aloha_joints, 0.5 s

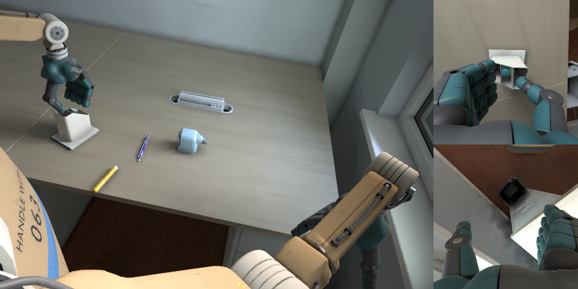R joints 52 13 54 15 -103 -83, 661 -241 942, 0 0 -100, 0 100 0, 156, tips 0 -96 181, 43 93 184, 14 93 184, -14 93 184, -43 93 184. L joints -15 77 84 78 -74 17, 306 676 903, 0 0 -100, -89 -45 0, 45, tips 0 38 180, 43 -33 184, 14 -33 184, -14 -33 184, -43 -33 184. Torso joints 608. Camera 132 -358 1616, 48 56 -67, 82 -57 11
[-0.263, 1.335, 1.473, 1.368, -1.292, 0.292, 0.29, 0.000, 0.038, 0.180, 0.043, -0.033, 0.184, 0.014, -0.033, 0.184, -0.014, -0.033, 0.184, -0.043, -0.033, 0.184, 0.899, 0.232, 0.935, 0.265, -1.804, -1.452, 1.00, 0.000, -0.096, 0.181, 0.043, 0.093, 0.184, 0.014, 0.093, 0.184, -0.014, 0.093, 0.184, -0.043, 0.093, 0.184, 0.608]

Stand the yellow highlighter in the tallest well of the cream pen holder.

[-0.314, 1.439, 1.567, 1.453, -1.267, 0.507, 0.31, 0.000, 0.039, 0.180, 0.043, -0.036, 0.184, 0.014, -0.036, 0.184, -0.014, -0.036, 0.184, -0.043, -0.036, 0.184, 0.900, 0.232, 0.934, 0.265, -1.803, -1.452, 1.00, 0.000, -0.096, 0.181, 0.043, 0.093, 0.184, 0.014, 0.093, 0.184, -0.014, 0.093, 0.184, -0.043, 0.093, 0.184, 0.608]
